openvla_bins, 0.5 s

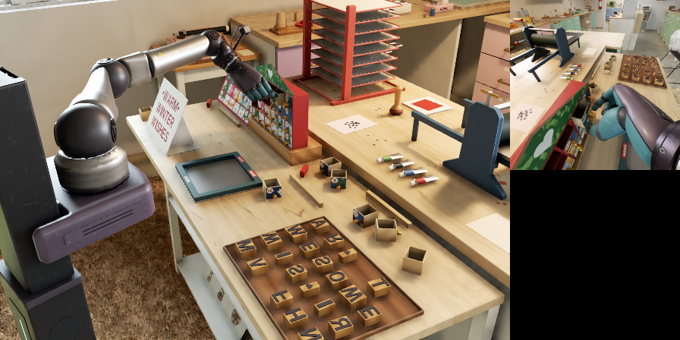R 45 -227 1589, 57 55 61, 44 42 -79, 15, tips 15 25 124, 15 67 126, 7 44 74, -10 40 66, -21 39 59. Base. Camera 788, -3 -87 -49

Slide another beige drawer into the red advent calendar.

142 125 134 128 128 128 2 129 134 126 129 121 126 128 128 125 128 128 126 128 128 127 128 128 128
